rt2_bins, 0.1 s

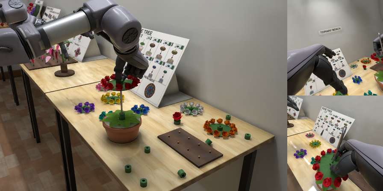R 487 -159 196, -17 34 -93, 93 37 -3, 3, tips 15 33 124, 21 59 125, 5 45 63, -12 43 56, -28 41 51. L 462 115 257, 45 -49 -75, -82 11 -56, 96, tips 15 12 123, 26 -105 124, 5 -106 125, -16 -106 122, -40 -102 103. Base. Camera 118 -824 468, 51 76 -39, 83 -56 0

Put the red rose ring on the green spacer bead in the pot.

0 128 128 114 128 128 128 255 128 128 128 128 128 128 128 128 128 128 128 128 128 128 128 128 128 128 128 128 128 0 128 128 128 128 128 128 128 128 128 128 128 128 128 128 128 128 128 128
